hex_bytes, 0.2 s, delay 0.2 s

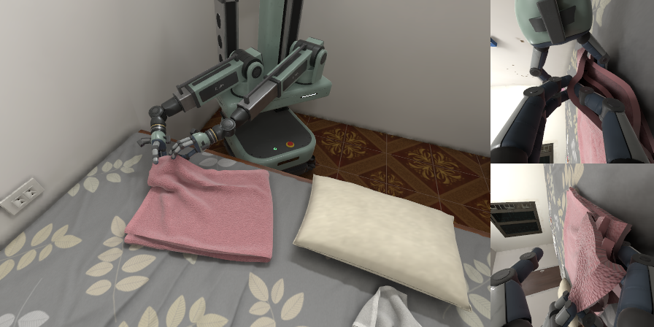R -320 689 631, 18 31 -94, -6 95 30, 88, tips 0 -53 146, 12 52 147, -12 52 147. L -268 676 678, -83 15 -54, 13 99 8, 0, tips 0 7 145, 12 -7 148, -12 -6 147. Camera 775, 1 73 69, 100 -1 0

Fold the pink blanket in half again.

8008008008008008004D98008008008008008008008008007E97D180A8D87D4810FFF800800800800800800800800800
